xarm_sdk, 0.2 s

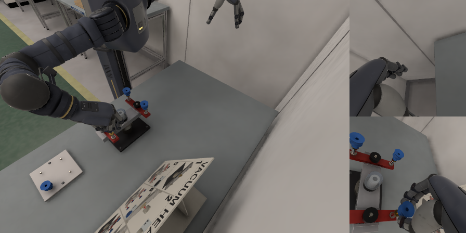R 229 -597 163, 0 0 -100, 83 55 0, 19, tips 14 28 124, 23 62 126, 6 62 125, -10 44 56, -22 42 51. L 523 -84 312, 0 0 -100, -100 0 0, 96, tips 15 12 123, 21 -106 124, 4 -106 125, -13 -107 122, -28 -104 102. Base. Camera 487 -830 587, -12 61 -78, 97 23 3
right.set_servo_cartesian([229.3, -597.2, 163.1, 180.0, 0.0, 123.6])
right.set_gripper_position(169)
right.move_thumb(14.3, 27.9, 124.1)
right.move_index(23.0, 62.2, 125.5)
right.move_middle(5.7, 61.8, 124.8)
right.move_ring(-9.9, 43.5, 55.7)
right.move_little(-22.1, 41.7, 51.0)
left.set_servo_cartesian([523.0, -84.0, 312.4, 180.0, 0.0, -90.0])
left.set_gripper_position(850)
left.move_thumb(15.1, 12.0, 123.1)
left.move_index(21.1, -105.7, 124.2)
left.move_middle(4.0, -106.2, 125.3)
left.move_ring(-12.6, -106.9, 121.5)
left.move_little(-28.1, -104.4, 102.2)
base.move(0.0, 0.0, 0.0)

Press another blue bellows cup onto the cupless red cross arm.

right.set_servo_cartesian([229.1, -596.6, 161.9, 180.0, 0.0, 123.6])
right.set_gripper_position(34)
right.move_thumb(18.5, 54.7, 114.2)
right.move_index(20.4, 44.4, 118.5)
right.move_middle(5.3, 52.0, 120.7)
right.move_ring(-10.0, 43.0, 55.7)
right.move_little(-21.5, 41.1, 51.2)
left.set_servo_cartesian([523.0, -83.9, 312.7, 180.0, 0.0, -89.9])
